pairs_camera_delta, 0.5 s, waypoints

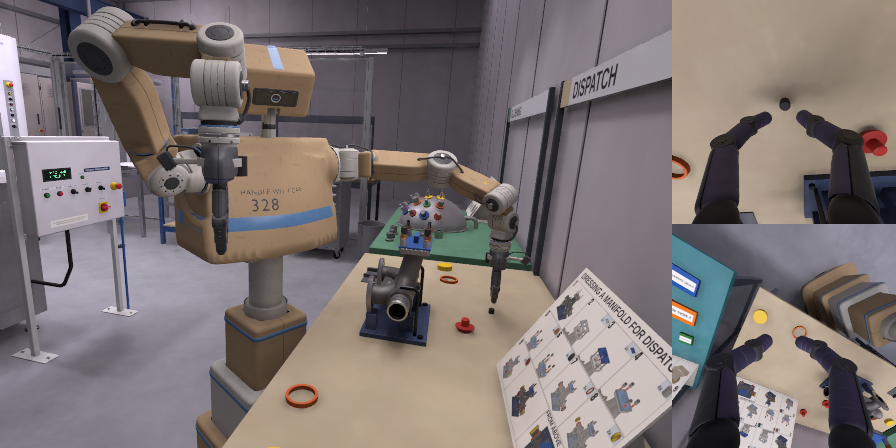R -180 26 638, -4 98 22, -21 -22 95, 26, tips 0 -22 146, 0 21 147. L 483 219 1237, -4 98 21, -31 19 -93, 29, tips 0 23 146, 0 -22 147. Base. Camera 523, 4 -98 -22

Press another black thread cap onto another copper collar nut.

R: position x=+0 y=+0 z=+0 rotation rx=+0.1 ry=+0.9 rz=+0.0 grip=+1 thumb thumb_x=+0 thumb_y=+0 thumb_z=+0 index index_x=+0 index_y=+0 index_z=+0 | L: position x=-2 y=+37 z=+7 rotation rx=+0.5 ry=+0.0 rz=-0.1 grip=-11 thumb thumb_x=+0 thumb_y=-5 thumb_z=+0 index index_x=+0 index_y=+6 index_z=+0 | base forward=+0 left=+0 turn_left=+0.0
